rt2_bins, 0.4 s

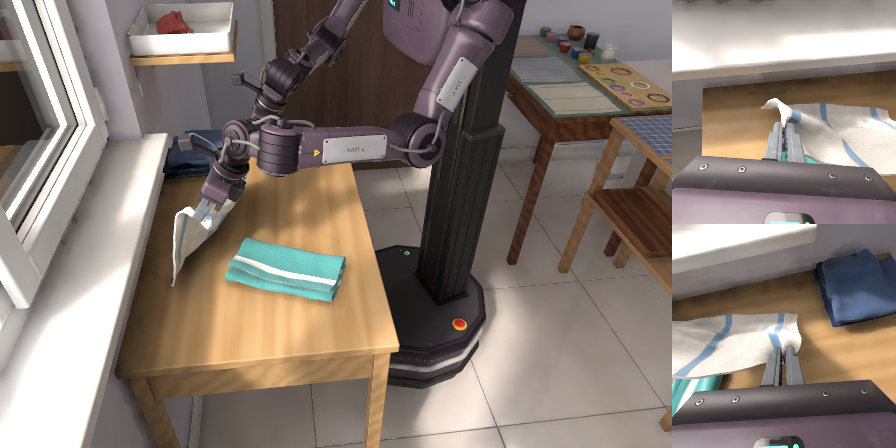R 515 -54 940, 48 -20 -86, -38 -92 0, 5. L 666 201 956, 48 -24 -84, -45 -90 0, 4. Base. Camera 707 1032 1577, -29 -72 -64, -93 37 0

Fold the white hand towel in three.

0 116 114 164 119 111 116 240 122 107 160 122 117 115 255 128 128 128
